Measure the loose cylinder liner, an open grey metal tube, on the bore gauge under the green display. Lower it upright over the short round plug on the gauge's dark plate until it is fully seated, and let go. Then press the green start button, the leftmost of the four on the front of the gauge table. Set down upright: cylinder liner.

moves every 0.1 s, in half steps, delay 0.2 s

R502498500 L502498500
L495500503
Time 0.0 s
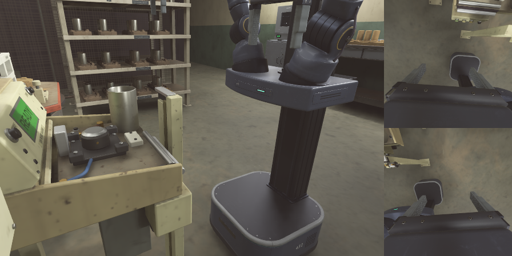C523 R463483536500600500453500588110e538421559 L542507382500600500453500588110e608421415

L486500509500502502500
L477502516499502504500
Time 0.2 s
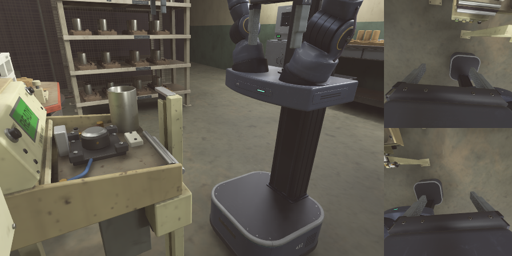C523 R463483536500600500453500588110e538421559 L542507382500600500453500588110e608421414

L469502520499504506500
L460504525496504507500
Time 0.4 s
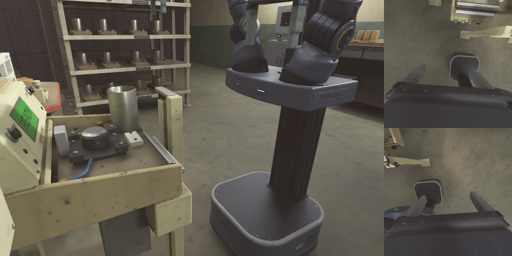C523 R463483536500600500453500588110e538421559 L540507383499600500454500589110e607421414

L452504527496504507500
L445508530496506509500
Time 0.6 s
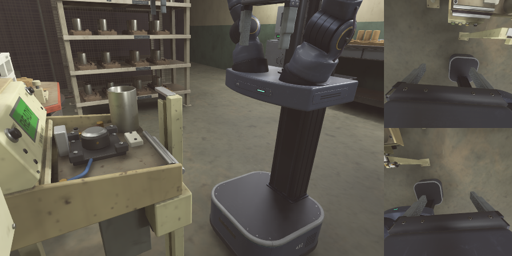C523 R463483536500600500453500588110e538421559 L536507385497600499455499589110e606421414

L439510533498506510500
L434510536498506512500
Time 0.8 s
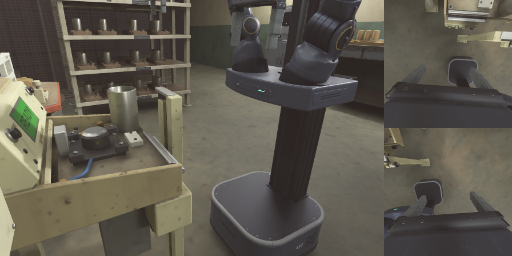C523 R463483536500600500453500588110e538421559 L531508388495600498456499590110e604421414

L430508537496508511500
L427510539496508511500
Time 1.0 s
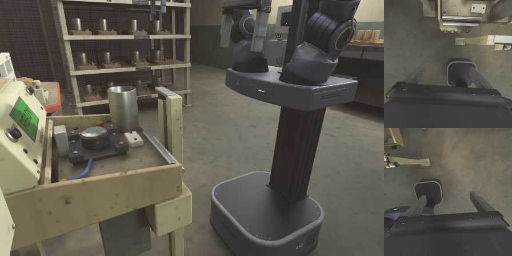C523 R463483536500600500453500588110e538421559 L524509391491600497458499591110e601422413

L423510540495508513500
L416512543495508513500
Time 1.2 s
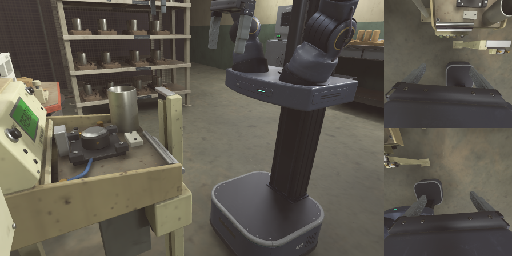C523 R463483536500600500453500588110e538421559 L517510395487599496461499592110e597423412

L414514542495508513500
L412518544497510514500
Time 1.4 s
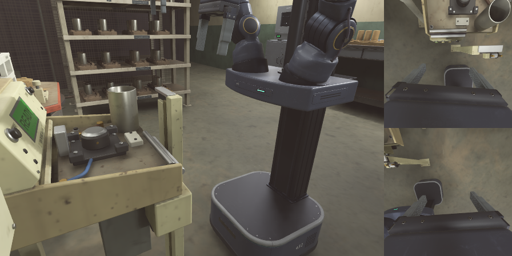C523 R463483536500600500453500588110e538421559 L506512401482598495464498593110e589424412

L412520544495510515500
L416520543495508515500
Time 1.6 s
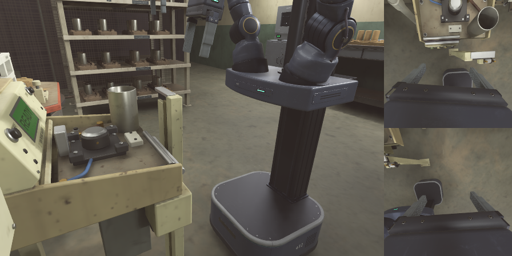C523 R463483536500600500453500588110e538421559 L499513404478597494466498594110e585425412

L419520539495508513500
L424520536497508514500
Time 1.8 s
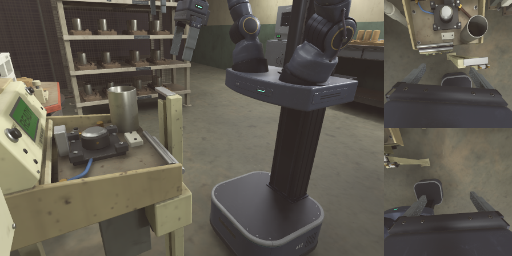C523 R463483536500600500453500588110e538421559 L489516408473596493470498595110e579427413

L426520536497508514500
L428522533495508513500
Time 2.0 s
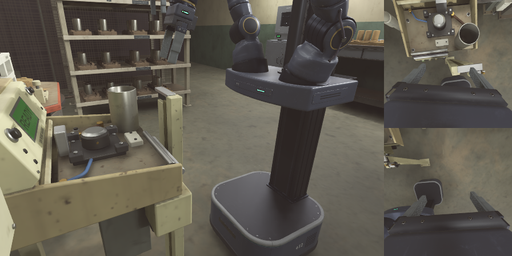C523 R463483536500600500453500588110e538421559 L481518412469595493473498596110e572429414

L431526527496508511500
L440530523496506511500
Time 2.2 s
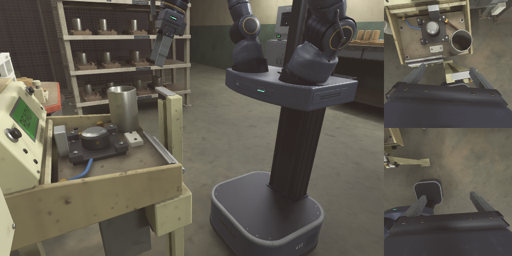C523 R463483536500600500453500588110e538421559 L471521417464593492476499597110e563433417

L449530519498506510500
L458526514498504510500
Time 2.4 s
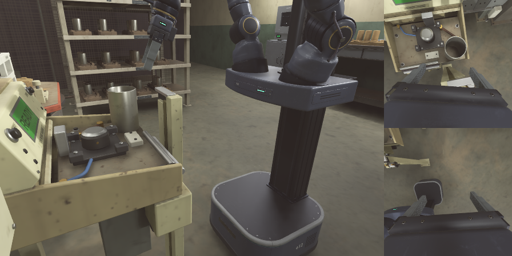C523 R463483536500600500453500588110e538421559 L466523419461592492478499598110e561435417

L466526510498504508500
L472524507497504506500
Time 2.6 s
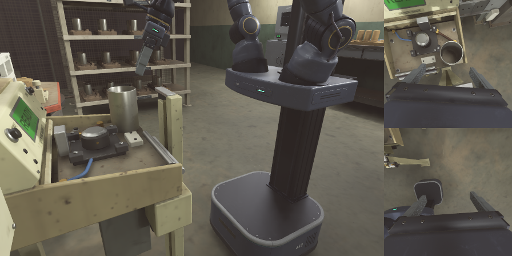C523 R463483536500600500453500588110e538421559 L460527421458590492480499598110e556438419

L481520502499504506500
L490514500499502504500
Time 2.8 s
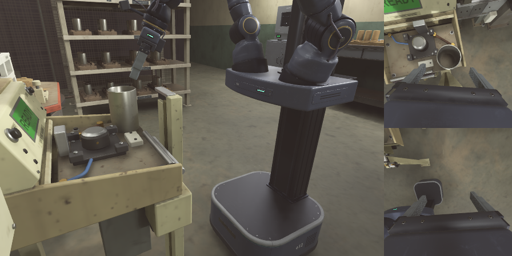C523 R463483536500600500453500588110e538421559 L457529422456589492481499598110e553440420

hold
L502500500
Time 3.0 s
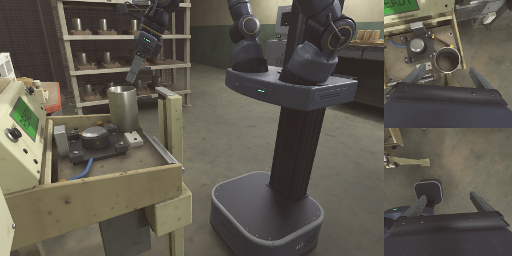C523 R463483536500600500453500588110e538421559 L455531422454588492483499598110e551442420

hold
hold
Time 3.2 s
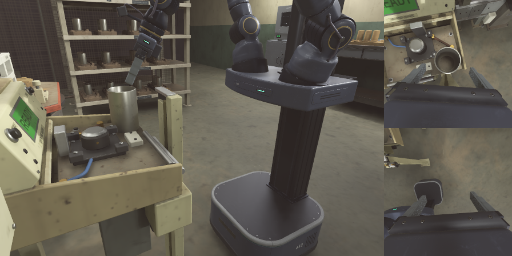C523 R463483536500600500453500588110e538421559 L455532422454588492483500598110e550442420

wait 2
L504496499
hold
L504498499
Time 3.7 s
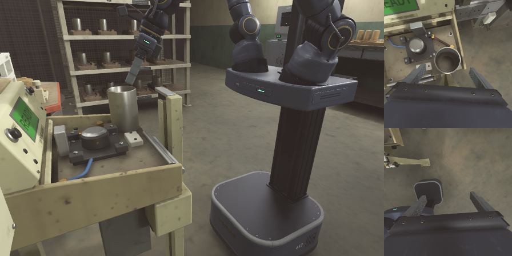C523 R463483536500600500453500588110e538421559 L455532422454588492482500598110e550442420

hold
hold
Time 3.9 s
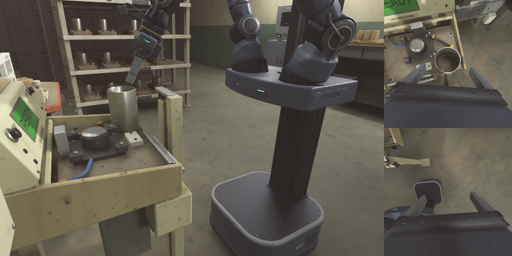C523 R463483536500600500453500588110e538421559 L455532422454588492483500598110e550442420

L500504498
L496510497
L493518496
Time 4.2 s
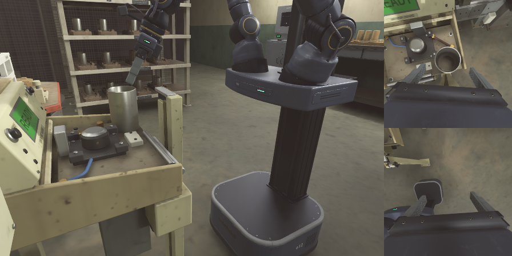C523 R463483536500600500453500588110e538421559 L455532422454588492482500598110e550442420

L489524496
L487530495
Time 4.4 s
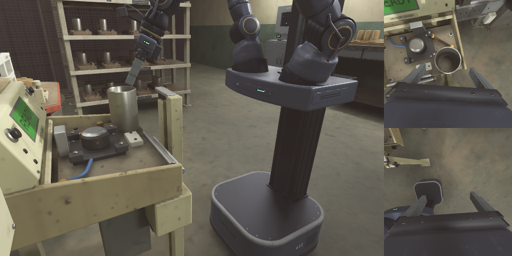C523 R463483536500600500453500588110e538421559 L454533422454588492482500598110e550443420

L485536495
L483538495
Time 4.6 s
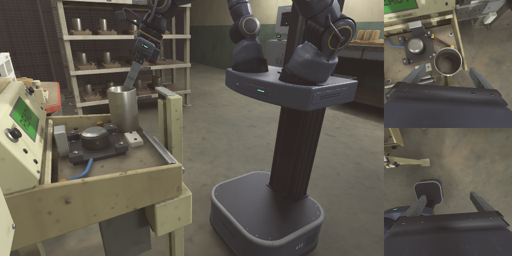C523 R463483536500600500453500588110e538421559 L453536421454589492482500598110e547446420

L483536495
L485534495
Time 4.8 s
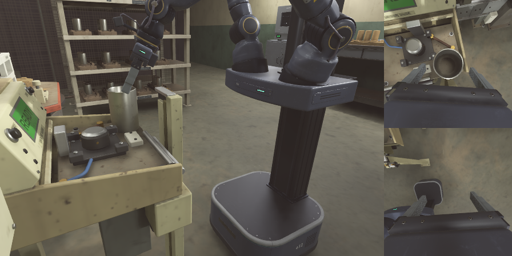C523 R463483536500600500453500588110e538421559 L451541421454589492482500598110e544449420

L485534495
L487532495
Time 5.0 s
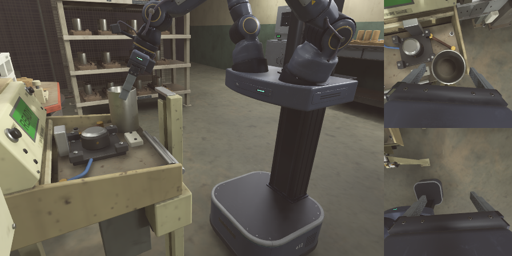C523 R463483536500600500453500588110e538421559 L449543420454589492482500598110e543451420

L486528497
L490520498
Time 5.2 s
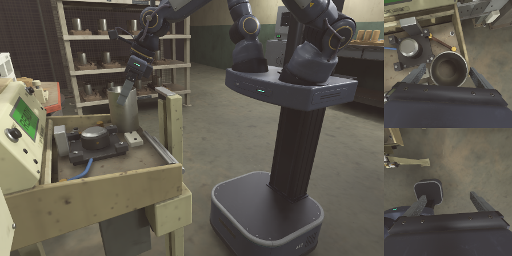C523 R463483536500600500453500588110e538421559 L447547420454589492482500598110e541454420

L494516499
L498506500
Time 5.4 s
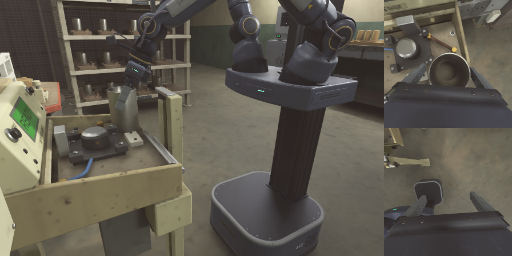C523 R463483536500600500453500588110e538421559 L445551419454588492482500598110e538457420

hold
hold
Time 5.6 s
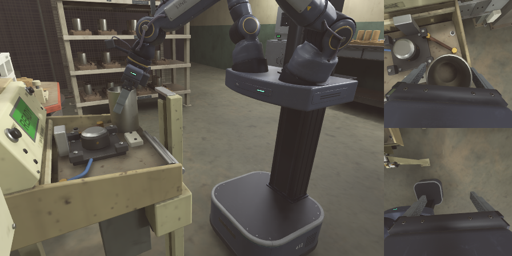C523 R463483536500600500453500588110e538421559 L445552419454589492483500598110e538458420

L504498501500500500460
L502498500500500500460
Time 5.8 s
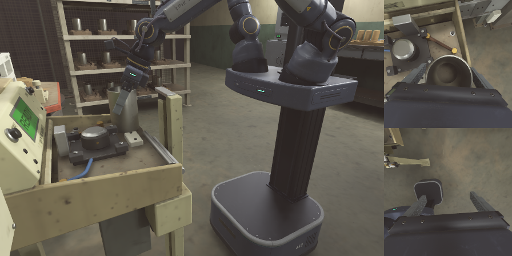C523 R463483536500600500453500588110e538421559 L444553419454588492482500598110e538458420

L502498498500500500460
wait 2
L502498500500500502460
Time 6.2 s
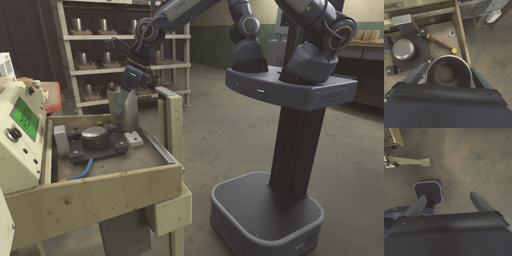C523 R463483536500600500453500588110e538421559 L444552419454589492482500598110e538458420

L502498498500500502460
L502498500500500500490
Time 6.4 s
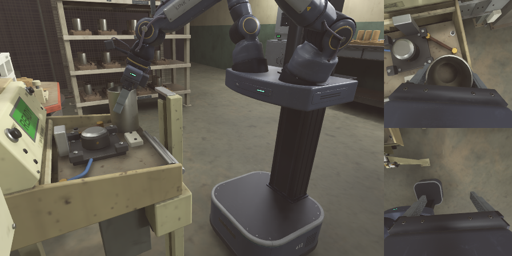C523 R463483536500600500453500588110e538421559 L444553419454589492483500598082e538458420

L502498500500500500490
L502498498500500500490
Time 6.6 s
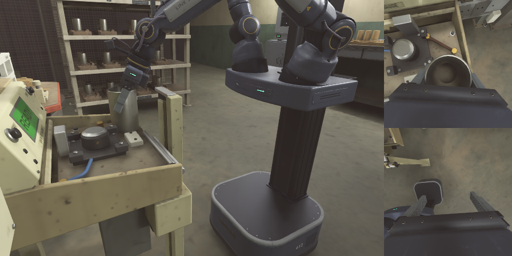C523 R463483536500600500453500588110e538421559 L444553419454588492483500598083e538458420

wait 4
L504492501
L504486501
L504474501
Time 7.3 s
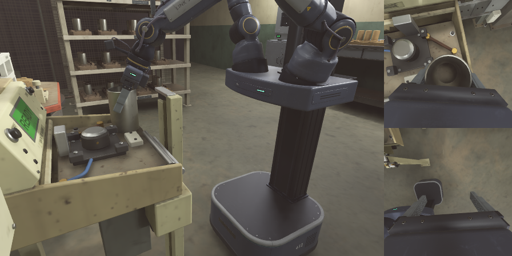C523 R463483536500600500453500588110e538421559 L444553419454588492483500598083e538458420

L502464500
L500456500
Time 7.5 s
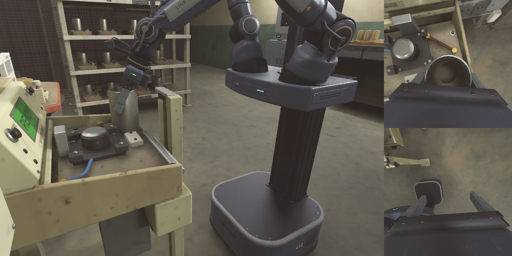C523 R463483536500600500453500588110e538421559 L445552419455589492482500598083e538458420

L502452498
L503448496
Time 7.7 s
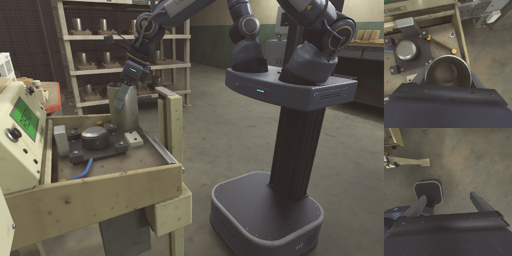C523 R463483536500600500453500588110e538421559 L445549419454589492482500598083e539456420

L501446496
L500446492
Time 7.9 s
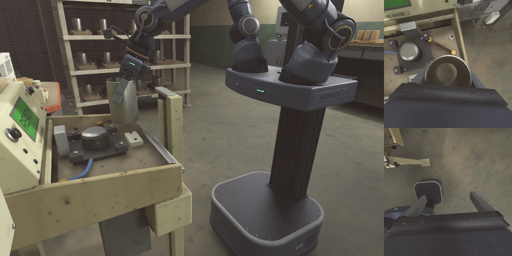C523 R463483536500600500453500588110e538421559 L445544419454588492483500598083e540455420

L499444485
L498452471
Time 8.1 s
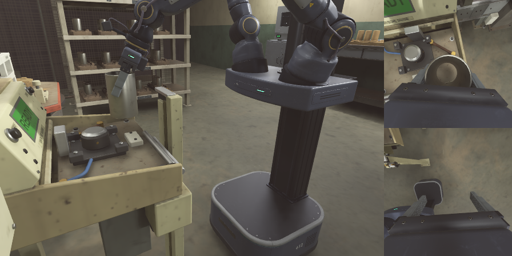C523 R463483536500600500453500588110e538421559 L444539419454589492482500598083e541453420

L494458460
L490472447
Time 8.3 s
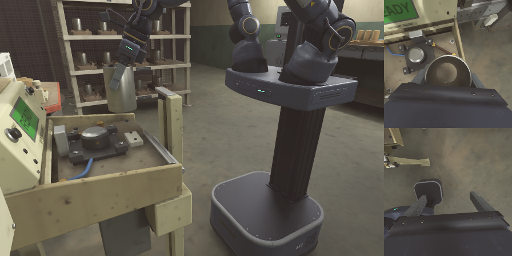C523 R463483536500600500453500588110e538421559 L444535417454589492483500598083e543451419

L490484445
L489494443
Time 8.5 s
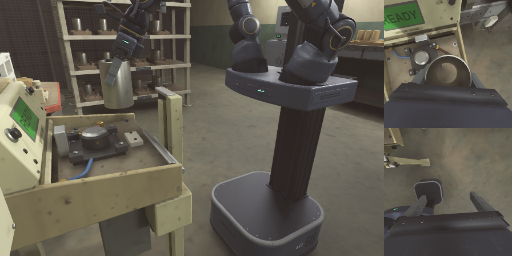C523 R463483536500600500453500588110e538421559 L443531412454589492483500598083e544451417

L488494447
L488500449
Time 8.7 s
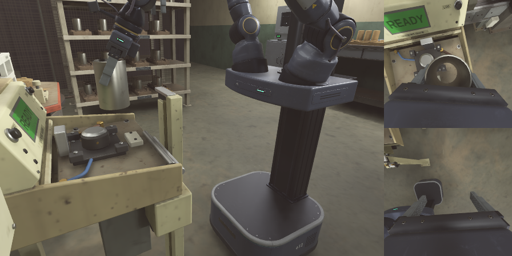C523 R463483536500600500453500588110e538421559 L442531407454589492483500598083e543453415

L490502449
L491504453
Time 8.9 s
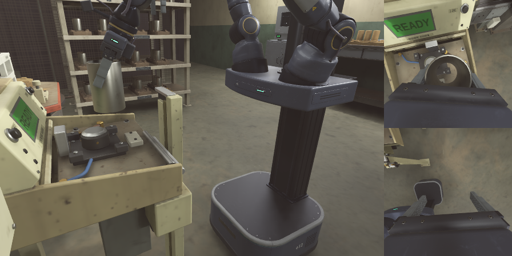C523 R463483536500600500453500588110e538421559 L440531401454589492483500598083e542456412

L490502455
L493504462
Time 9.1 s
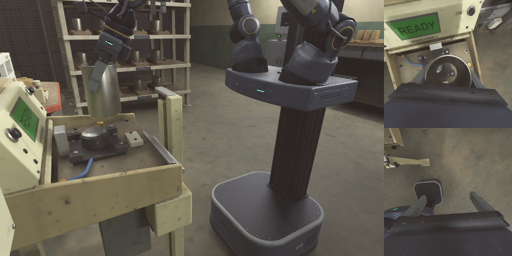C523 R463483536500600500453500588110e538421559 L438532396454589492483500598083e541460410

L495504464
L498502471
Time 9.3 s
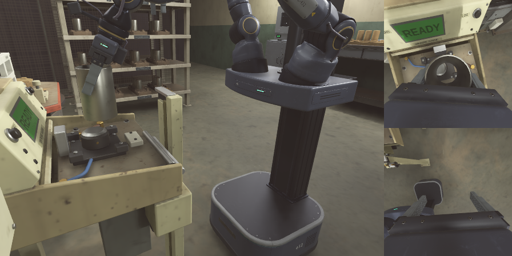C523 R463483536500600500453500588110e538421559 L437533391454589492483500598083e540463409

L499500475
L498498479
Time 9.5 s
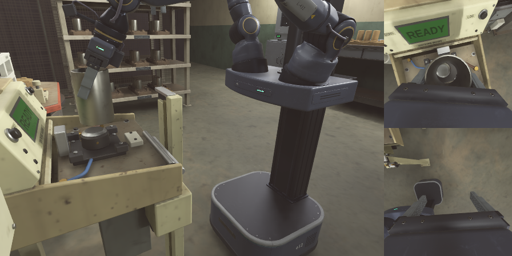C523 R463483536500600500453500588110e538421559 L436534388454589492483500598083e539467408

L499500485
hold
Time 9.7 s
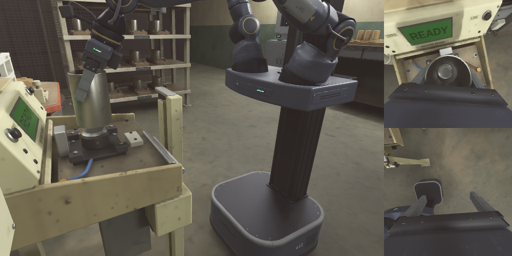C523 R463483536500600500453500588110e538421559 L436535385454588492483500598083e539469407

hold
L504492501
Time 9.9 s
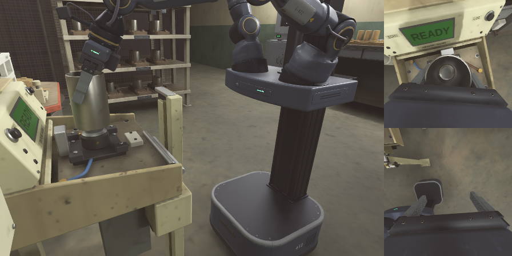C523 R463483536500600500453500588110e538421559 L435536384454588492483500598083e538471407

hold
L504494501
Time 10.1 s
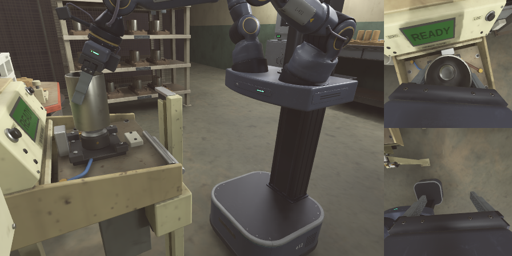C523 R463483536500600500453500588110e538421559 L435536384454588492483500598083e538471407

L504498503
L504502503
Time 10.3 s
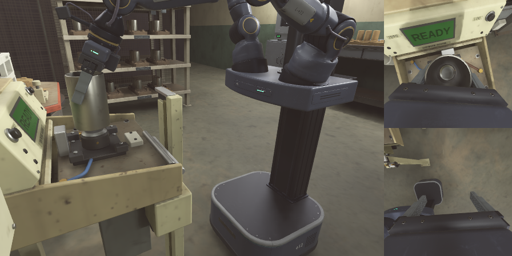C523 R463483536500600500453500588110e538421559 L435535384454588492483500598083e538471407

L504504503
L504506501
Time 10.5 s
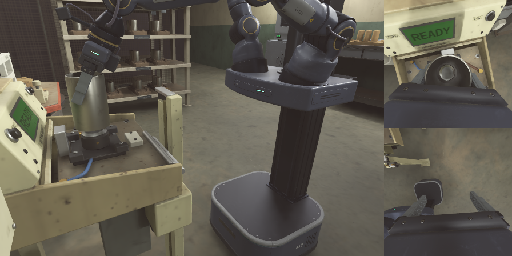C523 R463483536500600500453500588110e538421559 L435536384454588492483500598083e538471407

L504506501
L504506503
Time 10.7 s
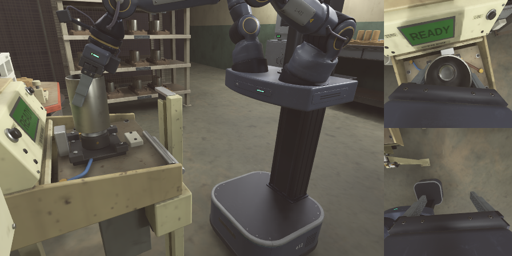C523 R463483536500600500453500588110e538421559 L435537384454588492483500598083e538472407

L504504503
L504504501
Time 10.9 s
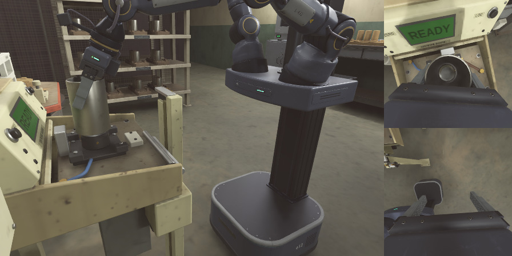C523 R463483536500600500453500588110e538421559 L435539384454588492483500598083e537472407

L504504499
L504504499
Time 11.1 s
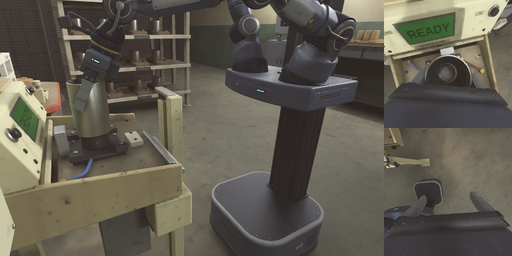C523 R463483536500600500453500588110e538421559 L435540384454588492483500598083e537473407

L504504501
L504506501
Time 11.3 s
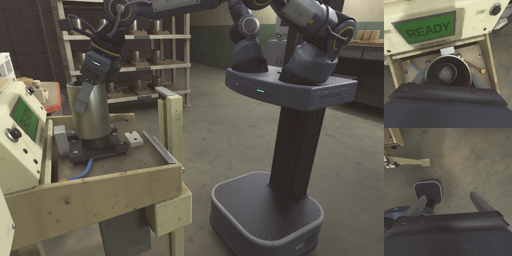C523 R463483536500600500453500588110e538421559 L435541384454588492483500598083e537473407

L504506501
L504506499
